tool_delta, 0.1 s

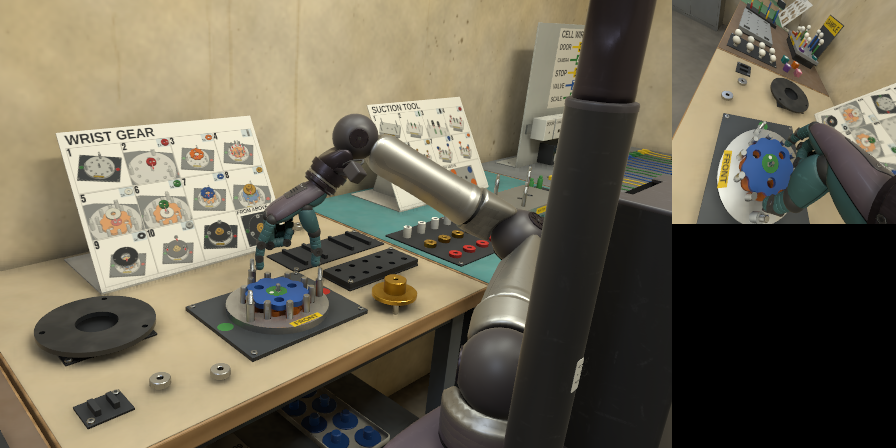R -63 393 891, 1 100 -5, -97 0 -25, 54, tips 15 -1 125, 15 94 125, 7 43 71, -10 40 62, -22 40 55. Base. Camera 1338, 2 34 94, 100 -5 0

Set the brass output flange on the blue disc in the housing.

R502452498499499524501t500500500i500500500m500501503r500500502l500500502 B500500500
